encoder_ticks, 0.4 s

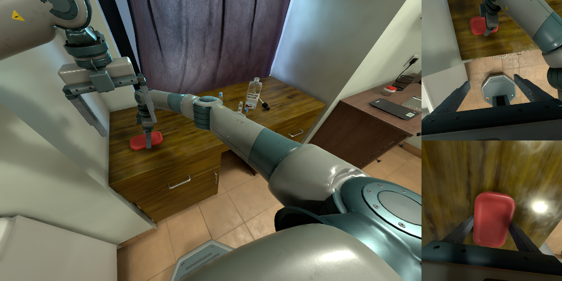R joints 79 0 -85 38 -88 75 -54, 780 47 777, 0 27 -96, -100 0 0, 97. L joints 105 21 -77 104 -72 104 -93, 521 41 1084, 0 0 -100, 0 -100 0, 128. Torso joints 626. Camera 129 -34 1352, 62 -30 -73, -44 -90 0
2952,2044,1085,2478,1045,2903,1432,97,3240,2285,1173,3229,1230,3232,989,128,626

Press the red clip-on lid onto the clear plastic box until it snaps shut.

2982,2090,1092,2554,1056,2936,1458,87,3240,2285,1173,3230,1230,3232,989,128,626
